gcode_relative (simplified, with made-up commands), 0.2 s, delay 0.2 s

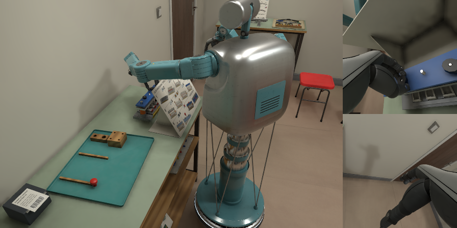R 515 -181 242, 0 0 -100, 100 0 0, 96, tips 15 -12 123, 21 106 124, 4 106 125. L 509 279 120, 1 -1 -100, 48 88 -1, 17, tips 17 -31 124, 24 -63 125, 6 -63 125. Base. Camera -796 865 898, 72 -40 -57, -50 -86 -3

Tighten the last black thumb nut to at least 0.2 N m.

T2 G91 G1 X-0.2 Y-0.4 Z0.2 A-0.5 B-0.1 C-4.9 S2.7
T2 M100 (thumb) 0.2 2.6 1.2
T2 M100 (middle) -0.2 -1.1 1.0
